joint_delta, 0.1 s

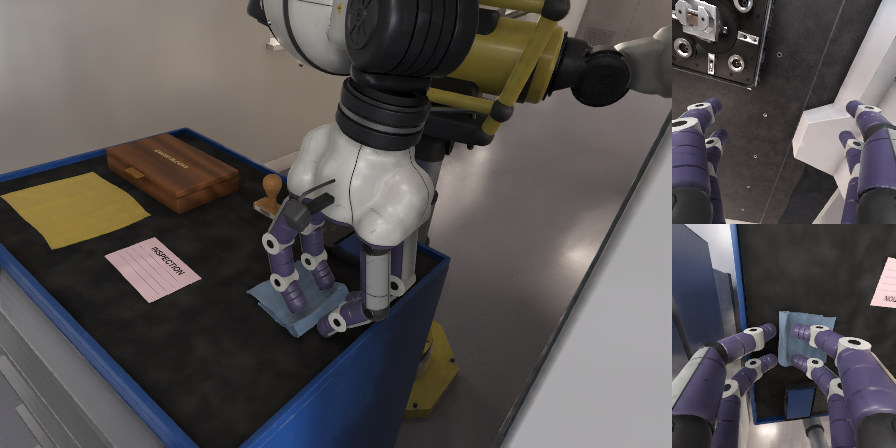R joints 105 -13 -102 33 107 -100 147, 841 57 28, -3 -13 -99, -21 -97 14, 24, tips 30 -25 235, 29 25 234, -29 25 235, -29 -25 235. L joints 2 114 2 87 -66 95 -91, 517 868 134, 0 0 -100, 0 -100 0, 202, tips 29 117 235, 29 -117 234, -29 -117 234, -29 117 234. Torso joints 549. Camera 1250 206 417, -79 -29 -54, -40 91 10

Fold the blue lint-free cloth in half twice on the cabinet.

R500498498499497499501500t500500500i500500500m500500500r500500500 L500499500500500500500500
